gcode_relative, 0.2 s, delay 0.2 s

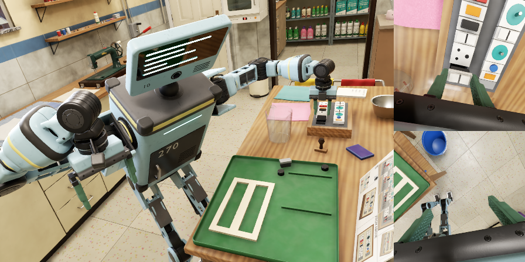R 380 -359 337, 0 0 -100, 0 -100 0, 110. L 316 660 93, 0 0 -100, 89 45 0, 44. Base. Camera 972 -484 757, -73 49 -48, 62 77 -16

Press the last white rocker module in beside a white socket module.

T2 G91 G1 X0.0 Y0.3 Z-6.4 A0.0 B0.0 C0.0 S33.7
